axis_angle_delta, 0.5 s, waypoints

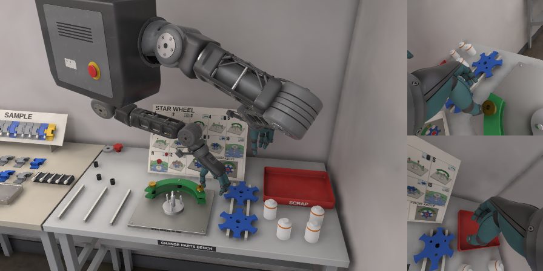R 381 -319 211, 0 0 -100, 100 0 0, 40, tips 15 19 125, 24 74 125, 6 74 125, -10 40 66. L 237 -216 68, 0 1 -100, -16 99 1, 60, tips 11 -7 124, 24 -83 125, 6 -82 125, -10 -40 66. Base. Camera -622 -822 860, 70 53 -48, 60 -80 0

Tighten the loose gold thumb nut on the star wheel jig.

right position: -0.1 0.0 0.0; thumb: 0.0 0.0 0.0; index: 0.0 0.0 0.0; middle: 0.0 0.1 0.0; ring: 0.0 0.0 0.0
left position: -2.3 1.8 0.1; rotation: -0.04 -0.01 1.00 12.2; gripper: 5.5; thumb: 0.8 -0.5 0.0; index: 0.0 0.0 0.0; middle: 0.0 0.1 0.0; ring: 0.0 0.0 0.0
base: 0.0 0.0 0.0
